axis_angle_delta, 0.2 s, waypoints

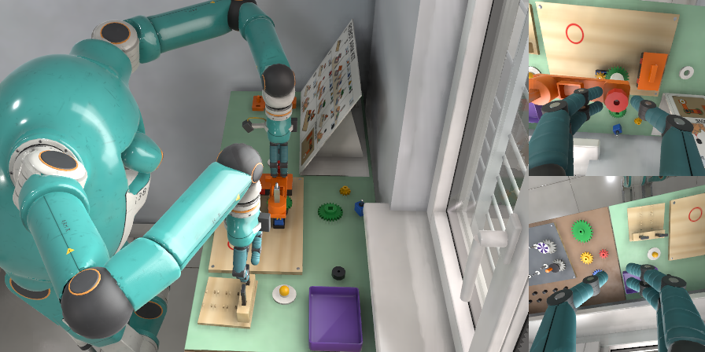R 397 -270 262, 0 0 -100, 13 99 0, 25, tips 0 -21 145, 12 21 146, -12 21 146. L 440 138 169, 0 0 -100, -2 100 0, 38, tips 0 28 145, 12 -27 147, -12 -27 146. Base. Camera 494 -1020 1114, -6 76 -65, 100 6 -3

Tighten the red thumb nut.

right position: -0.1 0.0 0.0; rotation: -0.98 -0.15 -0.13 0.5; gripper: 2.5; thumb: 0.0 0.0 0.0; index: 0.0 0.0 0.0; middle: 0.0 0.0 0.0
left position: 0.1 0.0 0.0; rotation: -0.03 0.06 -1.00 0.9; gripper: 3.9; thumb: 0.0 0.1 0.0; index: 0.0 0.0 0.0; middle: 0.0 -0.1 0.0
base: 0.0 0.0 0.0
